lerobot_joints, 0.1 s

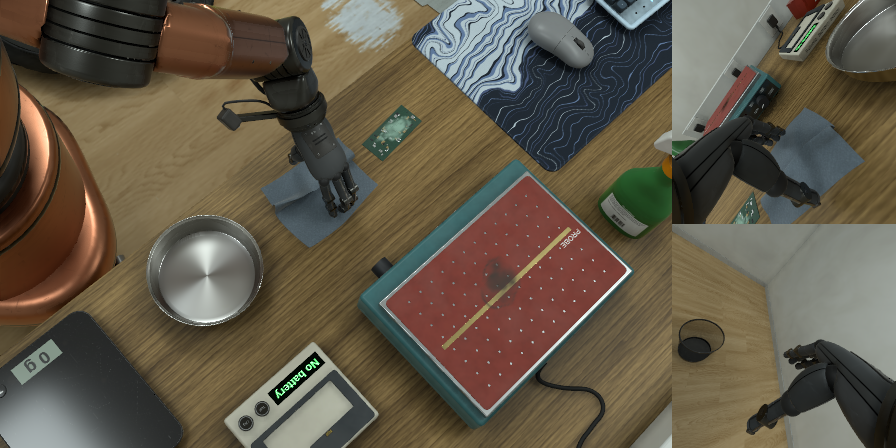R joints -28 39 -3 102 -73 30 83, 537 16 993, 0 0 -100, 100 0 0, 81, tips 13 -10 103, 18 89 104, 3 90 105, -11 90 102. L joints 53 52 -51 104 117 58 -134, 122 648 775, 2 -1 -100, -75 -66 0, 81, tips 13 9 103, 18 -86 105, 3 -87 106, -10 -88 102. Torso joints 112. Camera 558 632 1775, -35 4 -93, -4 100 6
{"right_j1.pos": -28.1, "right_j2.pos": 39.5, "right_j3.pos": -3.1, "right_j4.pos": 102.2, "right_j5.pos": -73.3, "right_j6.pos": 30.2, "right_j7.pos": 82.7, "right_grip.pos": 100, "right_thumb_x.pos": 12.5, "right_thumb_y.pos": -10.3, "right_thumb_z.pos": 103.3, "right_index_x.pos": 17.8, "right_index_y.pos": 89.0, "right_index_z.pos": 104.3, "right_middle_x.pos": 3.3, "right_middle_y.pos": 89.6, "right_middle_z.pos": 105.3, "right_ring_x.pos": -10.6, "right_ring_y.pos": 89.9, "right_ring_z.pos": 102.2, "left_j1.pos": 53.5, "left_j2.pos": 52.0, "left_j3.pos": -51.5, "left_j4.pos": 103.8, "left_j5.pos": 116.8, "left_j6.pos": 57.8, "left_j7.pos": -133.7, "left_grip.pos": 100, "left_thumb_x.pos": 12.6, "left_thumb_y.pos": 8.6, "left_thumb_z.pos": 103.3, "left_index_x.pos": 17.7, "left_index_y.pos": -85.8, "left_index_z.pos": 105.3, "left_middle_x.pos": 3.3, "left_middle_y.pos": -87.1, "left_middle_z.pos": 105.6, "left_ring_x.pos": -10.3, "left_ring_y.pos": -88.4, "left_ring_z.pos": 102.3, "t1.pos": 112.3}

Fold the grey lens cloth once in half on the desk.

{"right_j1.pos": -28.1, "right_j2.pos": 39.5, "right_j3.pos": -3.1, "right_j4.pos": 102.2, "right_j5.pos": -73.3, "right_j6.pos": 30.2, "right_j7.pos": 82.7, "right_grip.pos": 100, "right_thumb_x.pos": 12.5, "right_thumb_y.pos": -10.3, "right_thumb_z.pos": 103.3, "right_index_x.pos": 17.8, "right_index_y.pos": 89.0, "right_index_z.pos": 104.3, "right_middle_x.pos": 3.3, "right_middle_y.pos": 89.6, "right_middle_z.pos": 105.3, "right_ring_x.pos": -10.6, "right_ring_y.pos": 89.9, "right_ring_z.pos": 102.2, "left_j1.pos": 53.7, "left_j2.pos": 52.1, "left_j3.pos": -51.4, "left_j4.pos": 103.7, "left_j5.pos": 116.9, "left_j6.pos": 58.1, "left_j7.pos": -133.8, "left_grip.pos": 97, "left_thumb_x.pos": 12.6, "left_thumb_y.pos": 0.5, "left_thumb_z.pos": 103.9, "left_index_x.pos": 17.7, "left_index_y.pos": -81.5, "left_index_z.pos": 105.1, "left_middle_x.pos": 3.3, "left_middle_y.pos": -81.6, "left_middle_z.pos": 105.5, "left_ring_x.pos": -10.4, "left_ring_y.pos": -82.4, "left_ring_z.pos": 102.3, "t1.pos": 112.3}
